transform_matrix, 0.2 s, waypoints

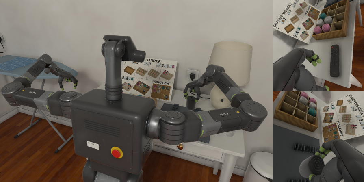R 533 -237 148, -1 0 -100, 40 91 0, 45, tips 15 15 124, 24 76 125, 6 74 125, -10 42 57, -22 42 51. L 377 545 166, 0 0 -100, -64 77 0, 61, tips 15 -9 125, 24 -85 126, 6 -85 126, -10 -40 66, -21 -39 60. Camera -473 -321 738, 80 35 -48, 38 -92 -4
right matrix: -0.914 0.405 -0.006 0.533 0.405 0.914 -0.002 -0.237 0.005 -0.004 -1.000 0.148; gripper: 0.045; thumb: 0.015 0.015 0.124; index: 0.024 0.076 0.125; middle: 0.006 0.074 0.125; ring: -0.010 0.042 0.057; little: -0.022 0.042 0.051
left matrix: -0.767 -0.642 0.003 0.377 -0.642 0.767 -0.002 0.545 -0.001 -0.004 -1.000 0.166; gripper: 0.061; thumb: 0.015 -0.009 0.125; index: 0.024 -0.085 0.126; middle: 0.006 -0.085 0.126; ring: -0.010 -0.040 0.066; little: -0.021 -0.039 0.060

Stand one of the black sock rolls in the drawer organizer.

right matrix: -0.880 0.475 0.002 0.536 0.475 0.880 0.000 -0.199 -0.001 0.001 -1.000 0.149; gripper: 0.030; thumb: 0.016 0.027 0.122; index: 0.023 0.069 0.124; middle: 0.006 0.069 0.124; ring: -0.010 0.041 0.057; little: -0.021 0.042 0.051
left matrix: -0.767 -0.642 0.004 0.377 -0.642 0.767 -0.003 0.545 -0.001 -0.004 -1.000 0.167; gripper: 0.062; thumb: 0.015 -0.008 0.125; index: 0.024 -0.084 0.126; middle: 0.006 -0.085 0.125; little: -0.021 -0.040 0.059
